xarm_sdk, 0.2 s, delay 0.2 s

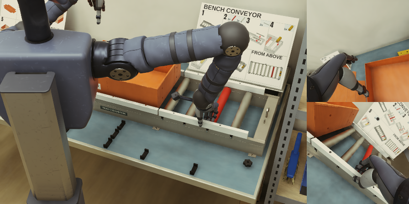R 237 -496 92, 1 1 -100, 96 -27 0, 8, tips 16 34 124, 23 58 126, 4 57 125, -12 55 121, -28 54 110. L 587 -85 374, 0 0 -100, -100 0 0, 96, tips 15 12 123, 21 -106 124, 4 -106 125, -13 -107 122, -28 -104 102. Base. Camera -959 -361 1132, 78 3 -62, 3 -100 -2
right.set_servo_cartesian([236.8, -496.0, 92.3, 179.8, -0.9, 74.2])
right.set_gripper_position(73)
right.move_thumb(15.6, 34.4, 123.9)
right.move_index(22.7, 58.3, 125.6)
right.move_middle(3.6, 57.1, 125.2)
right.move_ring(-12.0, 55.1, 120.8)
right.move_little(-27.5, 54.5, 109.6)
left.set_servo_cartesian([586.8, -85.1, 374.0, 180.0, 0.0, -90.0])
left.set_gripper_position(850)
left.move_thumb(15.0, 12.0, 123.1)
left.move_index(21.1, -105.6, 124.2)
left.move_middle(4.0, -106.2, 125.3)
left.move_ring(-12.6, -106.9, 121.5)
left.move_little(-28.1, -104.4, 102.2)
base.move(0.0, 0.0, 0.0)

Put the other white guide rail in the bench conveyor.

right.set_servo_cartesian([236.7, -495.7, 92.0, 179.8, -0.9, 74.3])
right.set_gripper_position(154)
right.move_thumb(14.6, 29.8, 124.1)
right.move_index(21.3, 64.2, 125.8)
right.move_middle(3.6, 62.7, 125.5)
right.move_ring(-12.7, 60.6, 121.0)
right.move_little(-27.4, 60.4, 109.6)
base.move(0.2, 0.0, 0.0)
